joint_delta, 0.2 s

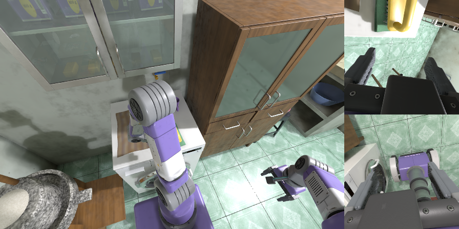R joints -40 48 -11 87 -11 56 39, 450 77 183, 0 0 -100, 0 -100 0, 94. L joints 111 1 -3 143 63 56 -72, 80 435 161, 67 7 -74, 74 8 67, 94. Torso joints 280. Camera -8 72 862, 18 59 -79, 96 -29 0

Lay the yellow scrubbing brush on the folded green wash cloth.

done
